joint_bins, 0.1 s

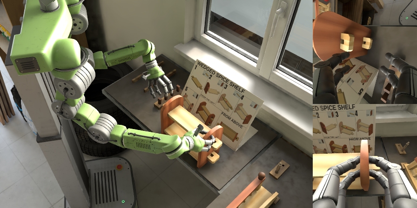R joints 31 -23 63 61 76 -88 51, 579 -279 1017, 70 44 -56, 53 -85 -1, 11, tips 19 -14 145, 18 13 145, -18 14 145, -18 -14 145. L joints 3 -46 76 69 68 -103 -21, 445 69 975, 24 -57 -78, -54 59 -60, 83, tips 18 55 147, 18 -44 147, -18 -45 147, -18 48 147. Torso joints 815. Base. Camera 245 -1096 2201, 9 67 -74, 98 -17 -3

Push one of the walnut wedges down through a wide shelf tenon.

128 128 128 128 128 128 128 0 128 128 128 128 128 128 128 128 128 128 128 128 127 139 126 122 126 115 108 130 128 125 128 128 131 128 128 131 128 128 125 128 128 128 128 128
